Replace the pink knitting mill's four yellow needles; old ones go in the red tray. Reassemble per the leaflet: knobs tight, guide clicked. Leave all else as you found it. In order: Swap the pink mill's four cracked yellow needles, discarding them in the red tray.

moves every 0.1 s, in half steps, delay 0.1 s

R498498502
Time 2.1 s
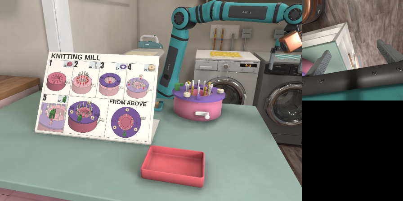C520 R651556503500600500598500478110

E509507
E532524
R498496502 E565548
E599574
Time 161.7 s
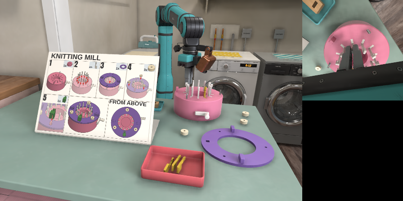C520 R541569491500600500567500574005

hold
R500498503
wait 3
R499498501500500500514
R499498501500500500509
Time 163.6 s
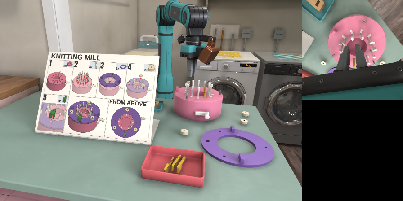C520 R543560488500600500573500569014

R552506422500554500500
R538506446500540500500
R523506469498524499500
R510506487498512499500
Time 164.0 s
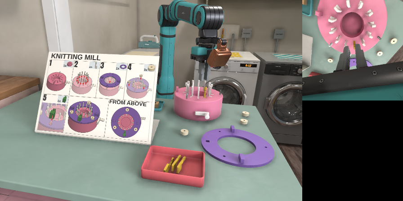C520 R554560471500600501593500537014

hold
hold
hold
R497506503
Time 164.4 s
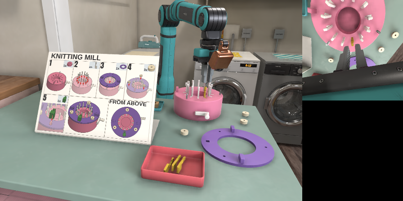C520 R555561470500600500595500532014

R497516503
R497530501
R499536502
R499534502
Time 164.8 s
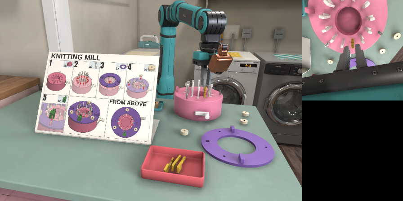C520 R555565469500600500595500532014

R499522504
R499512502
hold
R499498502
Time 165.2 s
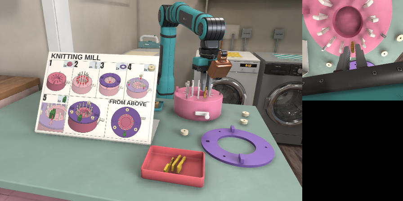C520 R555569470500600500595500532014

R499496504500500500486
hold
hold
R497498501
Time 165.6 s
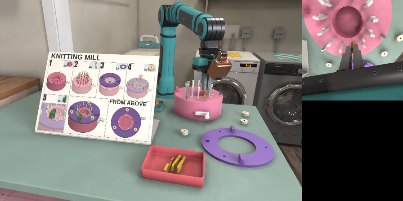C520 R555569470500600500595500532005

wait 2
R499484502
R499472504
R499458504
R499450504
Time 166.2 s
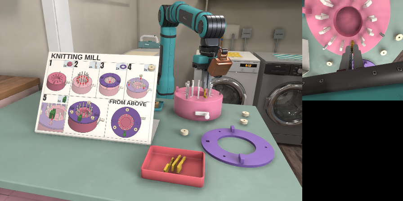C520 R555567470500600500595500532005

R499434504
R499424502
R497418497498502499500
R494426487498504499500
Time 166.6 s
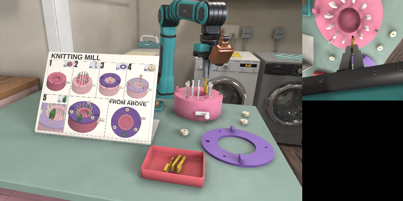C520 R555555470500600500595500532005

R485452463492510497500
R479484436489514496500
R467512404482522497500
R460528383478526496500
